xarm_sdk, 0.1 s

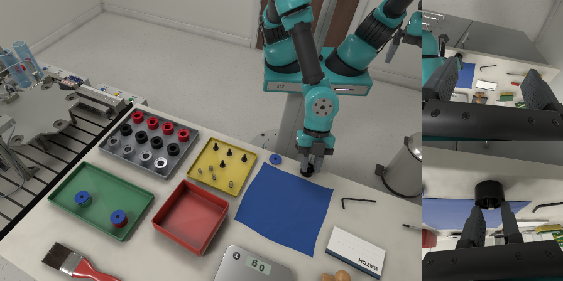R 713 -136 43, 48 0 -88, -1 100 0, 26. L 573 60 320, 0 0 -100, 35 94 0, 94. Camera 1213 -366 731, -64 -8 -76, -10 100 -2
right.set_servo_cartesian([712.6, -136.2, 42.8, -179.9, 28.4, -179.5])
right.set_gripper_position(233)
left.set_servo_cartesian([573.1, 59.9, 319.8, -179.9, 0.1, 159.8])
left.set_gripper_position(850)

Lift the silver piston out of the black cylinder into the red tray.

right.set_servo_cartesian([712.7, -136.1, 42.6, -179.9, 28.4, -179.5])
right.set_gripper_position(0)
left.set_servo_cartesian([573.2, 59.8, 319.8, -179.8, 0.1, 159.8])
